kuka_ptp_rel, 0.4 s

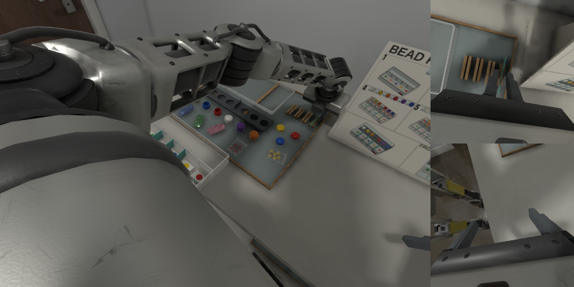R joints 93 55 -116 120 -81 43 -39, 350 -111 943, -4 50 -86, 100 8 0, 110. L joints 74 18 -98 42 -109 49 42, 672 216 862, 44 6 -90, 13 -99 0, 18. Torso joints 476. Base. Head 50 53. Camera 88 57 1341, 39 46 -80, 77 -64 0

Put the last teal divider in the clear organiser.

L: PTP_REL {A1 -2.66, A2 -2.85, A3 0.45, A4 -5.75, A5 0.65, A6 -2.58, A7 -2.54}
